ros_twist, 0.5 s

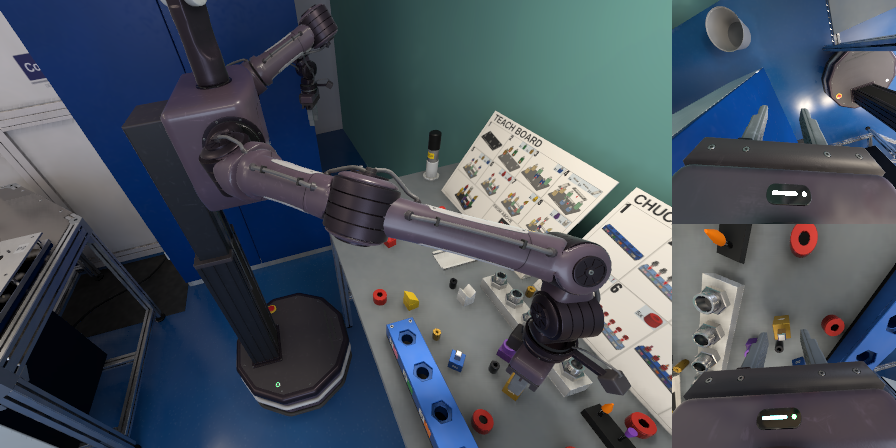R 503 -615 79, 0 0 -100, -88 -48 0, 46. L 322 532 143, -1 0 -100, -43 -90 0, 46. Base. Camera 180 -795 707, 10 74 -66, 97 -22 -11

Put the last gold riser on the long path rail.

right_twist: {linear: {x: 0.000, y: -0.002, z: -0.025}, angular: {x: 0.00, y: 0.00, z: 0.00}}
right_gripper: {position: 0.046}
left_twist: {linear: {x: 0.000, y: 0.000, z: 0.000}, angular: {x: 0.00, y: 0.00, z: 0.00}}
left_gripper: {position: 0.046}
cmd_vel: {linear: {x: 0.000, y: 0.000}, angular: {z: 0.000}}
